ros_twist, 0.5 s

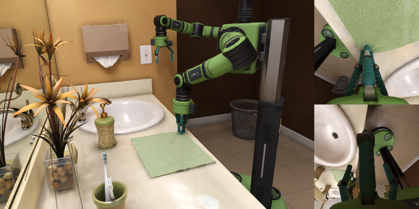R 496 42 1054, 0 0 -100, 0 -100 0, 102. L 207 417 816, 4 4 -100, 63 78 6, 7. Camera -198 1319 1272, 48 -82 -32, -87 -49 -4

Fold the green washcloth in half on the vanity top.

right_twist: {linear: {x: 0.000, y: 0.000, z: 0.000}, angular: {x: 0.00, y: 0.00, z: 0.00}}
right_gripper: {position: 0.102}
left_twist: {linear: {x: 0.029, y: 0.031, z: 0.066}, angular: {x: -0.06, y: 0.06, z: -0.12}}
left_gripper: {position: 0.004}
